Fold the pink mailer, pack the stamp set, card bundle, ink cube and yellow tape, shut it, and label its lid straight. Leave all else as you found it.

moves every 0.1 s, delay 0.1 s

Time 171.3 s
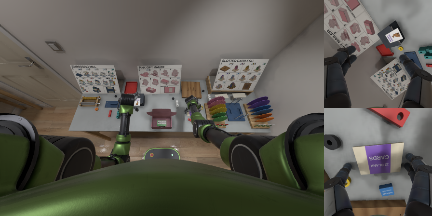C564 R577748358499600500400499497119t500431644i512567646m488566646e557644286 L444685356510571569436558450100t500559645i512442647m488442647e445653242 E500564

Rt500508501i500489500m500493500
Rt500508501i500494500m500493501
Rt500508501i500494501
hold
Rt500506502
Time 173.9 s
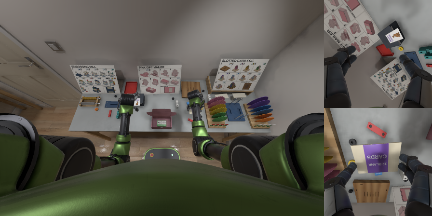C564 R571717349496600500401496488096t500442645i512555646m488554646e555651261 L444685355510571569436558450100t500559645i512442647m488442647e445653241 E500564

R460509445503501506500
R462508442503502506500
R465504441502503506500
R467501440502503506500
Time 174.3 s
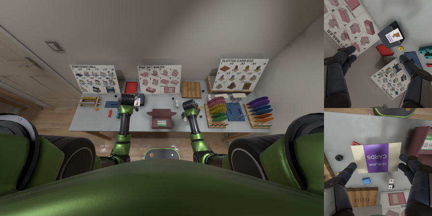C564 R558719332490599504401491487096t500442645i512555646m488554646e556653243 L444685356510571569436558450100t500559645i512442647m488442647e445653242 E500564

R469499440502504506500
R471499439502505506500
R468498442501506506500
R463498449500507505500
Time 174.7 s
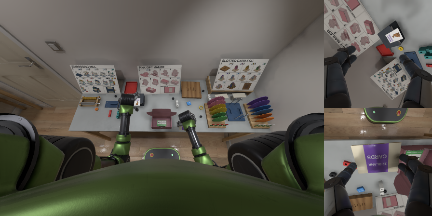C564 R547720313484599507402485491096t500442645i512555646m488554646e561651225 L444685356510571569436558450100t500559645i512442647m488442647e445653242 E500564

R454503471500506503500
R448509496499505500500
R444513519499504498500
R443512532498502497500
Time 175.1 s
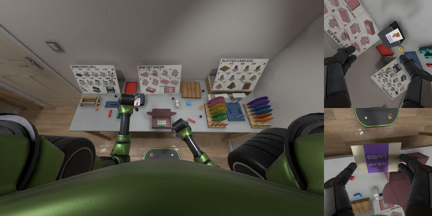C564 R533720302482598509402482498096t500442645i512555646m488554646e568649223 L444685356510571569436558450100t500559645i512442647m488442647e445653243 E500564

R442507537499501496500
R442503537498501496500
R442502538498501494500
R446504538497501493500
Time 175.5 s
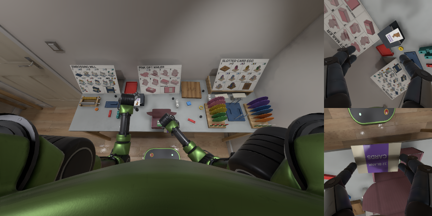C564 R515724312486599508401486500096t500442645i512555646m488554646e558653241 L444685356510571569436558450100t500559645i512442647m488442647e445653242 E500564

R461509536495500492500
R478513531493500492500
R492511520494500494500
hold
